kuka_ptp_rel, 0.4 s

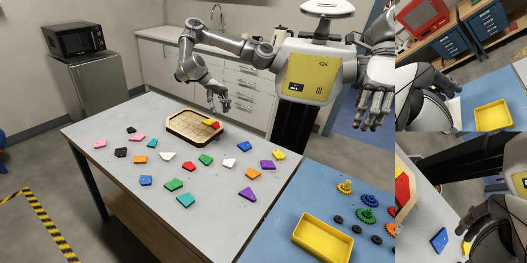R joints 65 105 -80 115 -39 69 23, 419 -339 1033, 42 40 -82, -85 49 -20, 53, tips 13 16 134, 26 86 135, 6 85 135, -11 43 71. L joints 102 61 -67 118 80 -90 80, 616 117 1240, 0 0 -100, -100 0 0, 104, tips 9 10 133, 25 -112 135, 7 -113 135, -11 -113 131. Torso joints 705. Base. Camera 1261 -58 1543, -74 -34 -58, -42 91 0

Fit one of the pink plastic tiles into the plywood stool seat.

R: PTP_REL {A1 -14.74, A2 3.08, A3 9.52, A4 -11.17, A5 29.95, A6 -25.15, A7 17.22}
R: GRIP(52.8)
L: PTP_REL {A1 -0.07, A2 0.09, A3 0.00, A4 0.14, A5 -0.03, A6 0.04, A7 0.06}
